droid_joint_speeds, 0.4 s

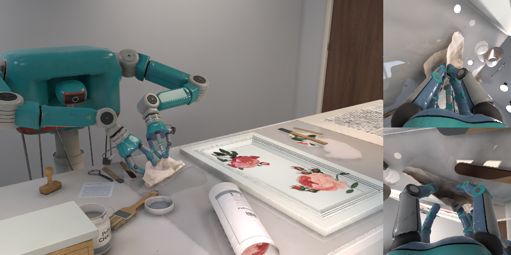R joints 78 19 -79 81 62 -47 -42, 513 105 36, 34 51 -79, -65 73 19, 46, tips 0 -30 123, 29 0 123, 0 29 123, -29 0 123. L joints 49 58 -64 131 -156 77 146, 458 204 38, 68 -9 -72, 39 88 26, 1, tips 0 6 125, 8 0 128, 0 -9 126, -6 0 126. Torso joints 483. Camera 1605 -476 566, -78 54 -30, 57 82 1

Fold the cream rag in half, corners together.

[-0.01, 0.04, 0.00, 0.01, 0.03, 0.01, -0.04, 0.60, 0.000, 0.000, 0.000, 0.000, 0.000, 0.000, 0.000, 0.000, 0.000, 0.000, 0.000, 0.000, 0.00, 0.00, 0.00, 0.00, 0.00, 0.00, 0.00, 1.00, 0.000, 0.000, 0.000, 0.000, 0.000, 0.000, 0.000, 0.000, 0.000, 0.000, 0.000, 0.000, 0.000]
